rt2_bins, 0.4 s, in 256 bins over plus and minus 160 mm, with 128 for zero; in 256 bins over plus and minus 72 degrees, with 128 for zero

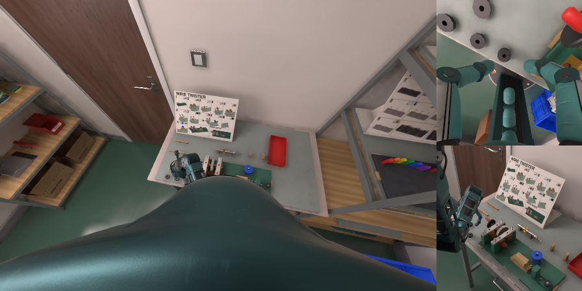R 348 211 106, 0 0 -100, -11 -99 0, 48, tips 0 -32 152, 28 16 153, -28 16 152. Base. Camera 96 4 912, 50 3 -87, 7 -100 0

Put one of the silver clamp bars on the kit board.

0 136 114 153 128 128 104 172 128 128 128 128 128 128 128 128 128 128 128 128
